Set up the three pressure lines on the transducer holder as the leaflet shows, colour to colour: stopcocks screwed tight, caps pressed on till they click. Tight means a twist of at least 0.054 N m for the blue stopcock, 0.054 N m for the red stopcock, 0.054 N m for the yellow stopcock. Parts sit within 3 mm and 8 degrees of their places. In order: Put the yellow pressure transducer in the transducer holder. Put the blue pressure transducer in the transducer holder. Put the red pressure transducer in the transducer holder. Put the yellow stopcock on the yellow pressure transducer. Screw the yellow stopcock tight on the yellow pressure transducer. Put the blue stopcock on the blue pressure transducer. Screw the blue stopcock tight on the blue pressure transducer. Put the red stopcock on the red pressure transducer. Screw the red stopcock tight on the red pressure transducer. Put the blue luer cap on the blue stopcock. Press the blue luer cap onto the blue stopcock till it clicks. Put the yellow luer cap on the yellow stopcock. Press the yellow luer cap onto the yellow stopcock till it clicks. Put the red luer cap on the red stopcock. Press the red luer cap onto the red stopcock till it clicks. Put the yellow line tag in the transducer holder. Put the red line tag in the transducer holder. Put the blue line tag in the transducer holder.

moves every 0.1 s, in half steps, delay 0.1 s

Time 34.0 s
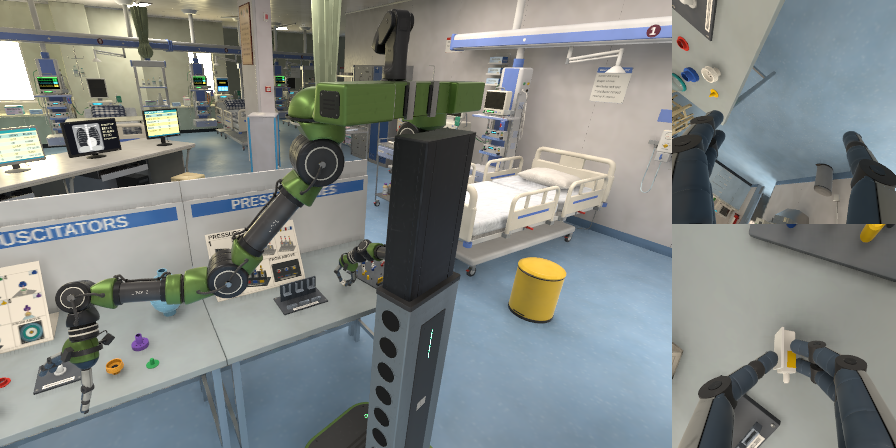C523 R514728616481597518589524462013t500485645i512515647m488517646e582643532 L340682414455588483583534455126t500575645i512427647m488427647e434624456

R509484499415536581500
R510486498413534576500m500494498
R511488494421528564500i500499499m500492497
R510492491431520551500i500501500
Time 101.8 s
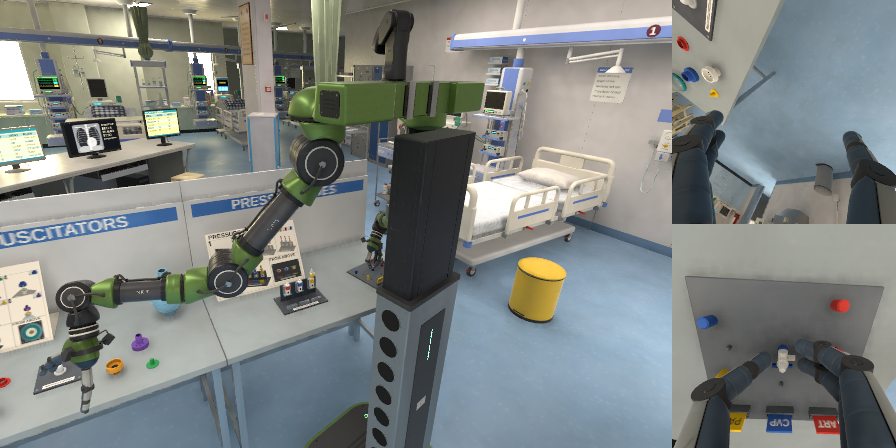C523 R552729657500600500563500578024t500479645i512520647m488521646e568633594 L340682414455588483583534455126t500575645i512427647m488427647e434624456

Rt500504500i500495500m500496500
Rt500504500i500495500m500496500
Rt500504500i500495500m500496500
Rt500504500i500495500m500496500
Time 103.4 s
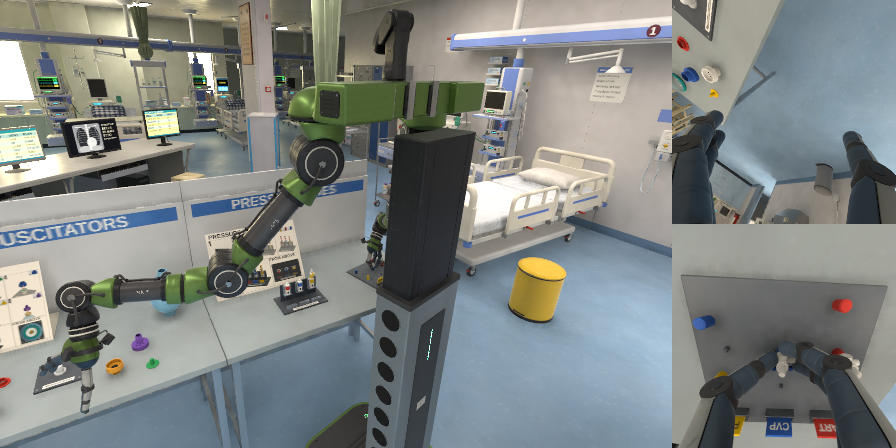C523 R552730657500600501563499578006t500486645i512503645m488516646e568632595 L340682414455588483583534455126t500575645i512427647m488427647e434624456

R495438496514494504500t500508497i500498499m500491497
R488418488526488505500i500499500
R471400470541474506500
R451390451551458507500t500506498m500490497
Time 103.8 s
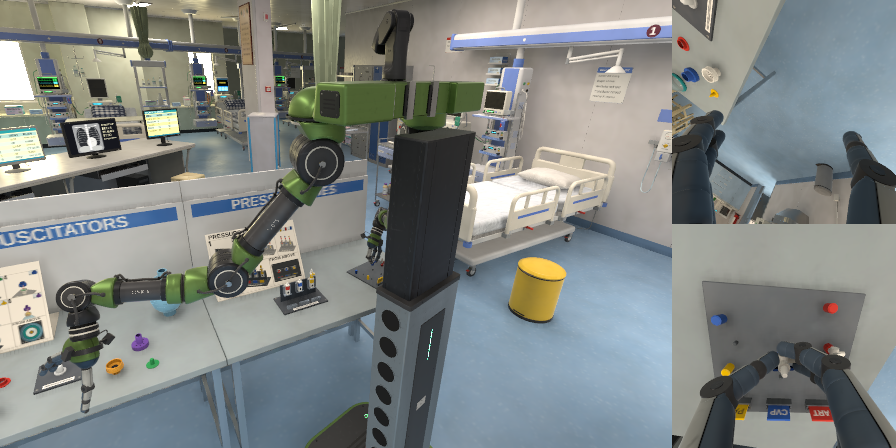C523 R551721657499600508561494579004t500487644i512501645m488516646e569636587 L340682414455588483583534455126t500575645i512427647m488427647e434624456

R429390431559434504500
R409398418561414500500
R398412409556396491500
R392426406548386484500
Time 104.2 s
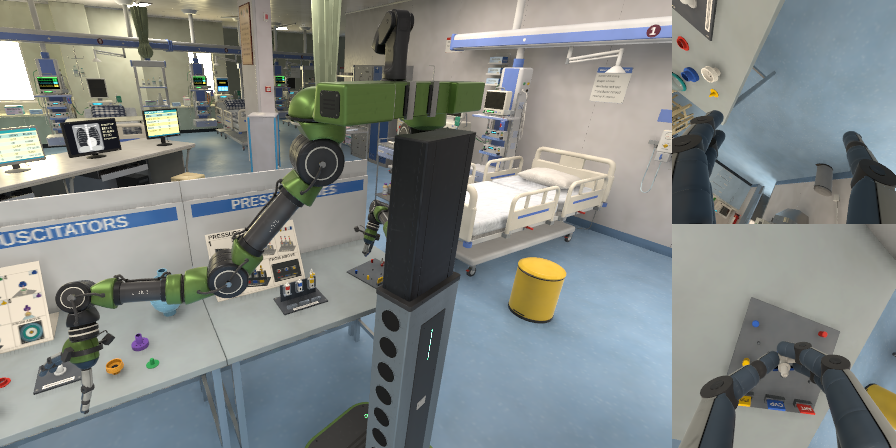C523 R540705648490593535532470590004t500487644i512501645m488516647e569644563 L340682414455588483583534455126t500575645i512427647m488427647e434624456

R393440409539382475500
R396450412530380469500
R397460415528380464500
R398466418526380463500
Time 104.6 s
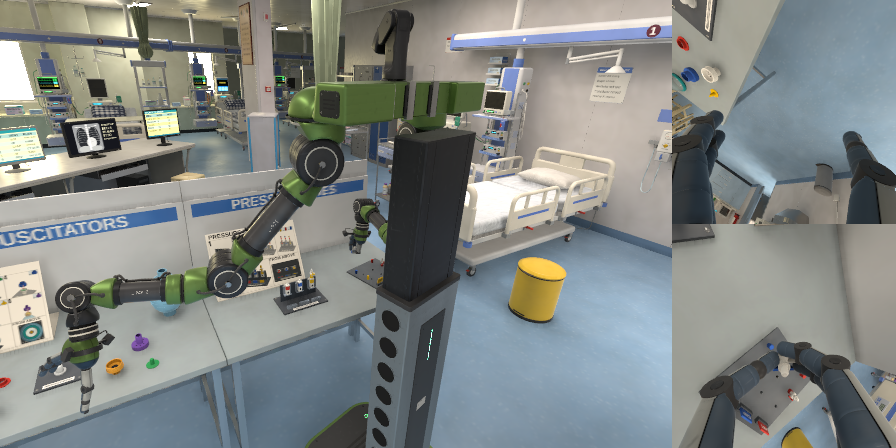C523 R523695635476587544471451582004t500487644i512501645m488516647e571645549 L340682414455588483583534455126t500575645i512427647m488427647e434624456

R399474416530380465500
R399478416536382467500
R399484416540382472500
R396490417545384476500
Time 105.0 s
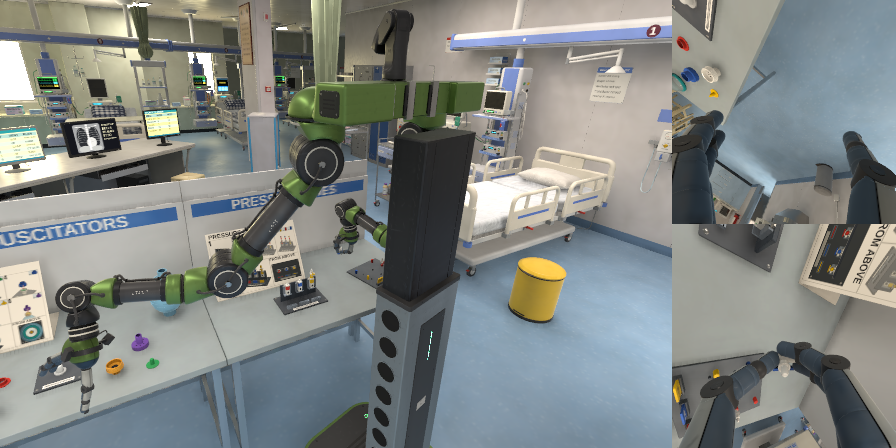C523 R507691622466585540422451538004t500487644i512501645m488516647e573645546 L340682414455588483583534455126t500575645i512427647m488427647e434624456

R387496413544384478500i500500501m500489496
R379500407544386479500
R373506405526394470500
R373514405503406451500
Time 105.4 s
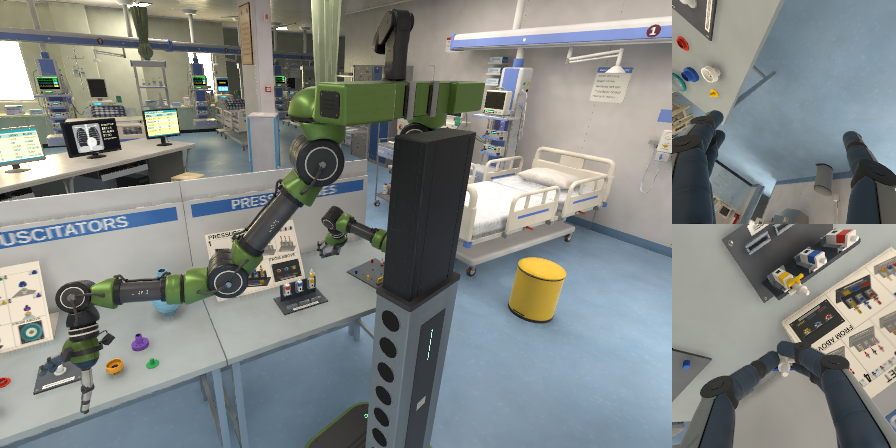C523 R489690609454582534412460475004t500487644i512501645m488516646e576645545 L340682414455588483583534455126t500575645i512427647m488427647e434624456

R383522418484426435500
R397528430470446422500
R419534446467464425500
R437536458469478435500
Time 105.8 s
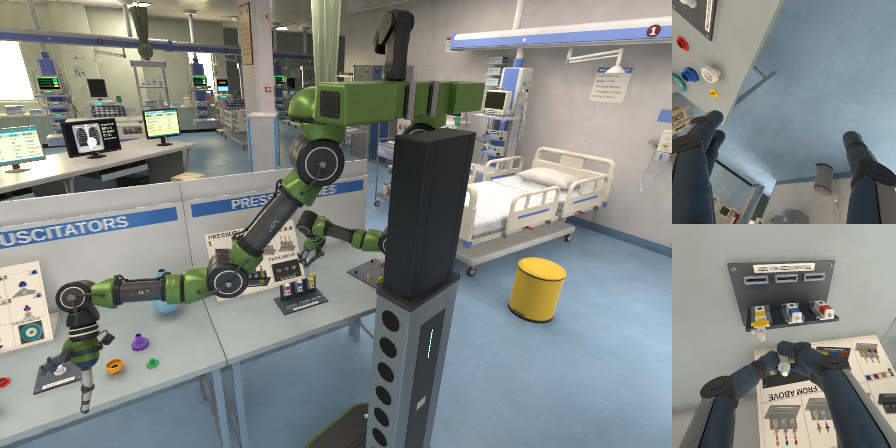C523 R471695596474596513419486442004t500487644i512501646m488516646e558644552 L340682414455588483583534455126t500575645i512427647m488427647e434624456

R460536472478488454500
R481532483486496472500
R495526491
R502518496
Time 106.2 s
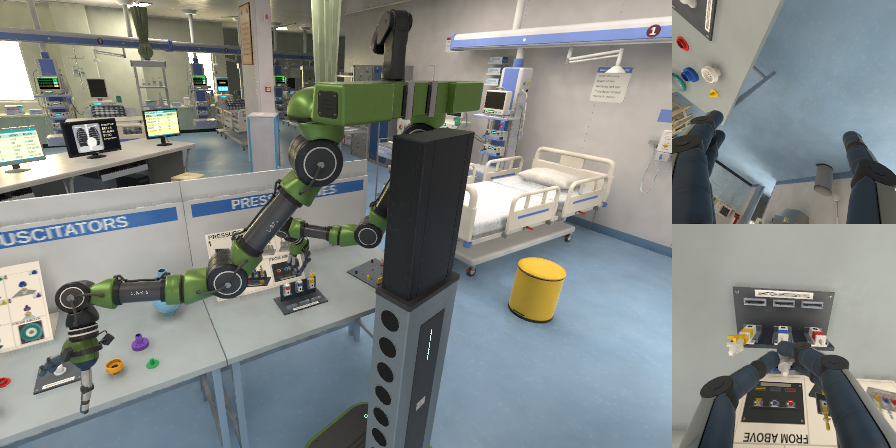C523 R465701591498600501422499438004t500487644i512501646m488516646e536638557 L340682414455588483583534455126t500575645i512427647m488427647e434624456

hold
R502504501500500500500
hold
hold
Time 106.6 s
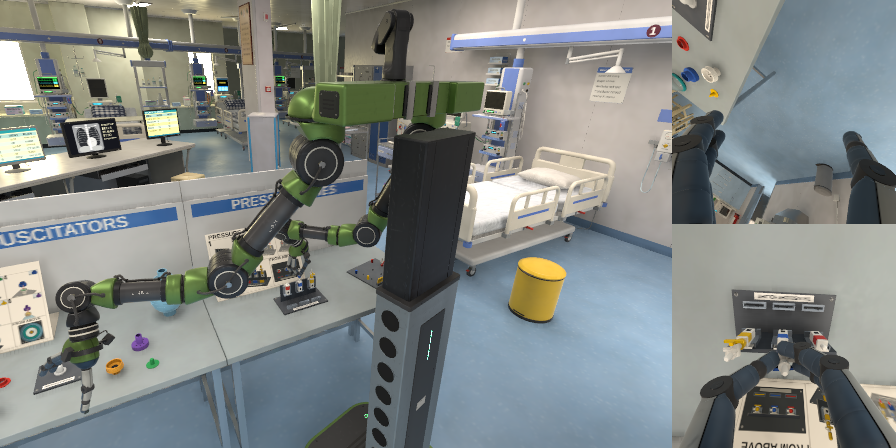C523 R465703591500600500422499438004t500487644i512501646m488516646e534637558 L340682414455588483583534455126t500575645i512427647m488427647e434624456

hold
hold
R506502501498500506500
R506508501495500511500
R509512499495500513500
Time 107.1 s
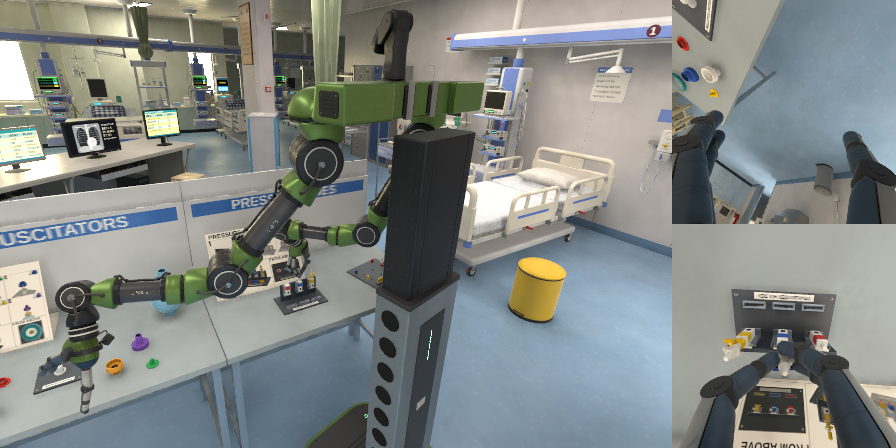C523 R465703591499600500422499438004t500487644i512501646m488516646e535637558 L340682414455588483583534455126t500575645i512427647m488427647e434624456

R506512501
R505512498
R504512500m500488495
R503512499499500502500
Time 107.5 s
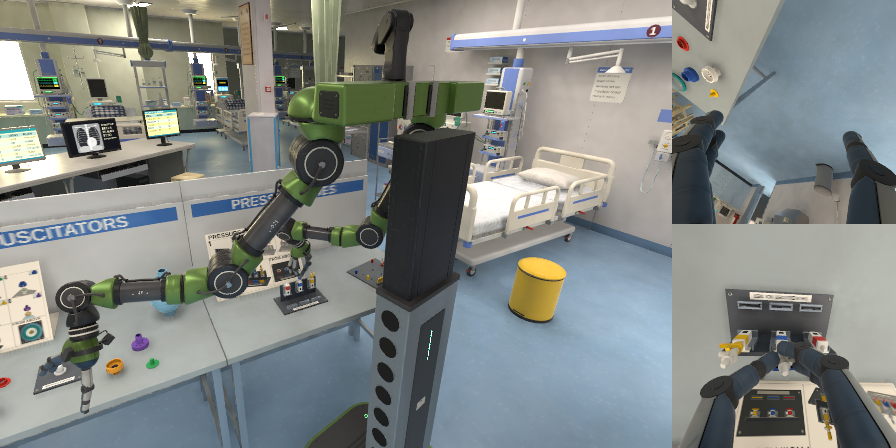C523 R465705591494600497422494438004t500487644i512501646m488516646e538638558 L340682414455588483583534455126t500575645i512427647m488427647e434624456

R503510499
R504508500
R504506500
R504506500
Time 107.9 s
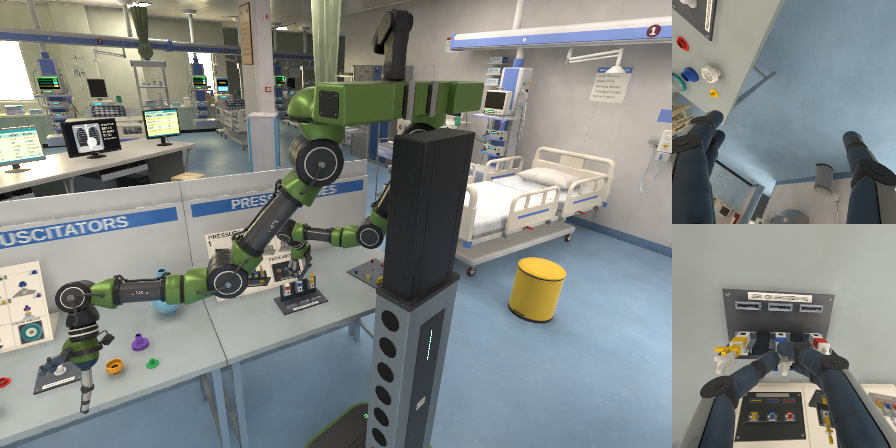C523 R465706590493600497422493438004t500487644i512501646m488516646e538638558 L340682414455588483583534455126t500575645i512427647m488427647e434624456

R503498499m500490496
hold
R502498501
Rm500489495
hold
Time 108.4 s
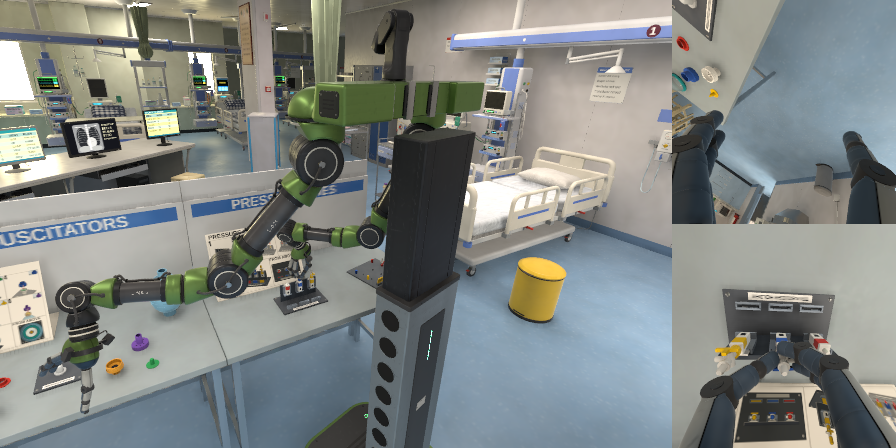C523 R465706590493600497422493438004t500487644i512501646m488516646e538638557 L340682414455588483583534455126t500575645i512427647m488427647e434624456

hold
Rt500505499m500491497
R503498499t500502499m500496499
Rt500499500i500501500m500501500
R503496499t500498500i500502500m500502500
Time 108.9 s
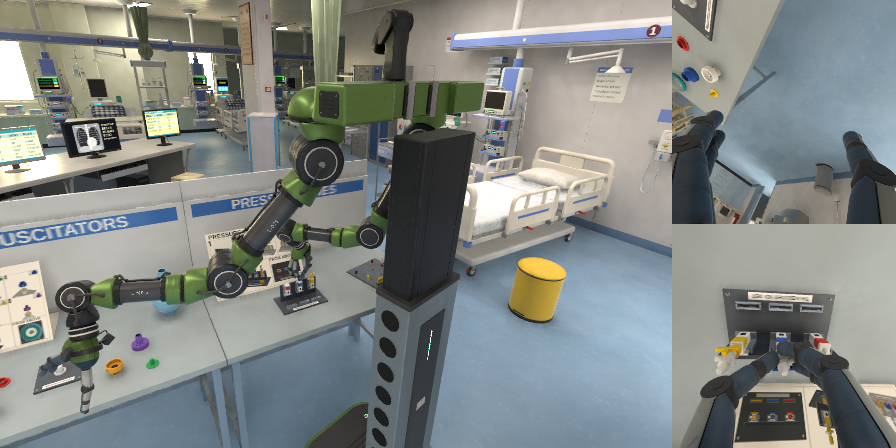C523 R465706591493600497422493438004t500487645i512501646m488516646e538638558 L340682414455588483583534455126t500575645i512427647m488427647e434624456

Rt500497500i500504500m500503500
Rt500496500i500505500m500504500
Rt500489501i500522501m500511500
Rt500491501
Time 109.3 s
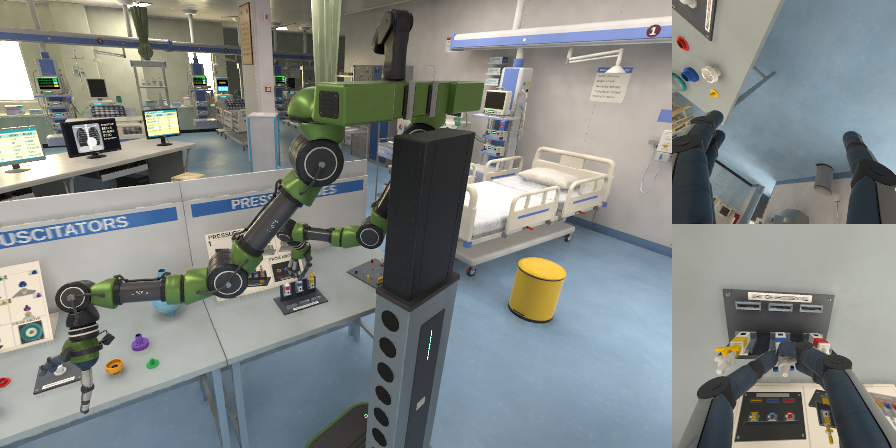C523 R465706591493600497422493438011t500484645i512504645m488520646e538638557 L340682414455588483583534455126t500575645i512427647m488427647e434624456

Ri500517501m500504500
Rm500498500
R502500501t500499500i500503500
Rt500499500
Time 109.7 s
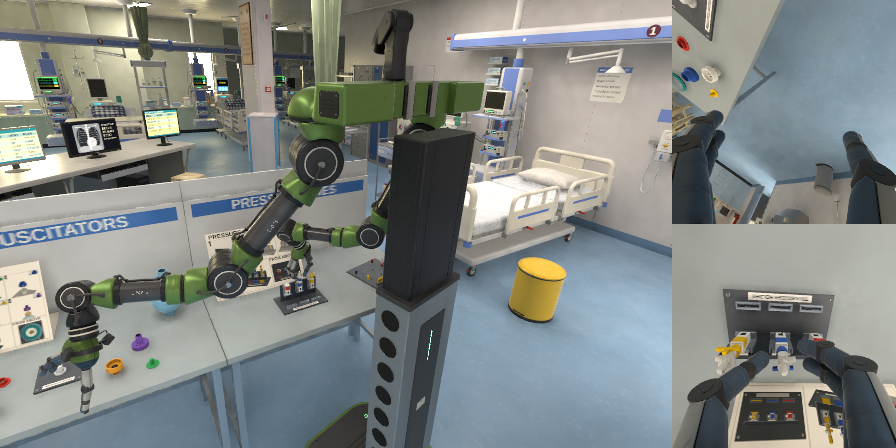C523 R465706590493600497422493438033t500475645i512524646m488527646e538638557 L340682414455588483583534455126t500575645i512427647m488427647e434624456

hold
hold
R509498493505478493500t500498500i500502500m500502500
R516500483507456488500t500496500i500505500m500504500
R521500466509434489500t500492500i500508500m500508500
